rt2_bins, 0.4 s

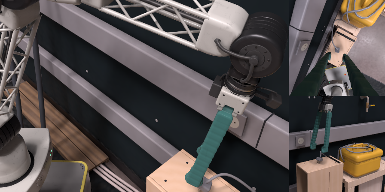R 793 -264 942, -13 12 -98, -41 -91 -6, 71. Camera 655 -814 1636, -2 77 -64, 100 3 0

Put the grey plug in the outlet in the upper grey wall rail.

0 131 128 121 126 130 128 163
